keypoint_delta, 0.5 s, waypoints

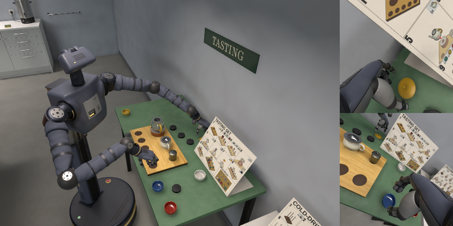R -126 1012 960, 0 100 0, 96 0 29, 44, tips 15 17 124, 24 76 125, 6 76 125, -10 40 66, -21 39 59. L 254 1121 1365, 0 100 0, -100 0 7, 57, tips 15 3 124, 15 -95 125, 6 -44 75, -10 -40 66, -22 -39 60. Base. Camera 1186, 0 56 83, 100 0 0

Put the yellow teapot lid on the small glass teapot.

R500500500496500499505500501t500500500i500500500m500501501r500500500l500500500 L500511499533499499467499504t500477500i500523500m500501501r500500500l500500500 B500500500
